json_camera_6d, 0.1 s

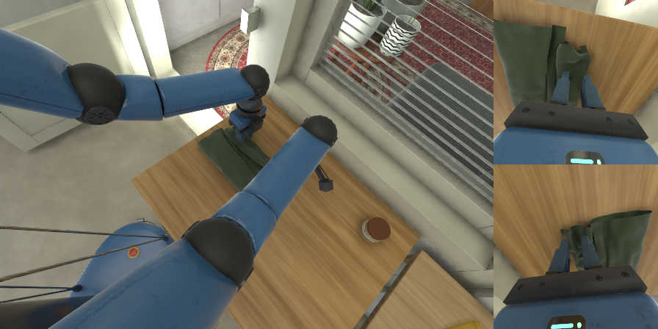R 123 34 709, -10 43 90, -76 55 -35, 26. L -6 -92 769, -10 43 90, 76 -55 35, 26. Base. Camera 679, 9 -43 -90
{"right": {"position": [0.123, 0.034, 0.709], "rotation": [0.647, 0.712, -0.275, -0.756, 0.552, -0.350], "gripper": 0.026}, "left": {"position": [-0.006, -0.092, 0.769], "rotation": [-0.646, -0.713, 0.273, 0.757, -0.553, 0.347], "gripper": 0.026}, "base": [0.000, 0.000, 0.000]}

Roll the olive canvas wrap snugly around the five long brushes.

{"right": {"position": [0.125, 0.035, 0.714], "rotation": [0.647, 0.711, -0.275, -0.756, 0.552, -0.350], "gripper": 0.029}, "left": {"position": [-0.007, -0.091, 0.772], "rotation": [-0.646, -0.713, 0.273, 0.758, -0.554, 0.346], "gripper": 0.023}, "base": [0.000, 0.000, 0.000]}
